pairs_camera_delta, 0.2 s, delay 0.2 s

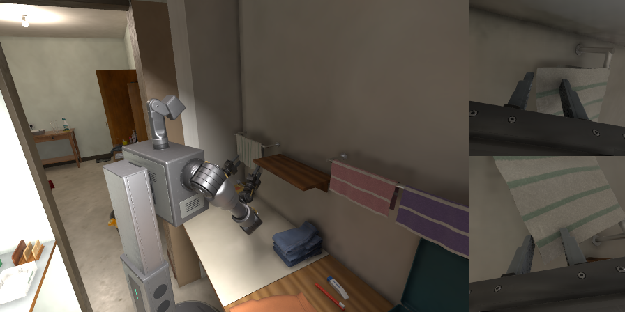R 159 89 1472, 45 -74 50, -33 -65 -68, 41. L 34 17 1702, 62 -70 36, -42 -68 -60, 42. Base. Camera 874, -5 -94 -33

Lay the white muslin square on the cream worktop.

R: position x=+0 y=-2 z=+0 grip=-25 | L: position x=+0 y=-1 z=+0 grip=-25 | base forward=+0 left=+0 turn_left=+0.0
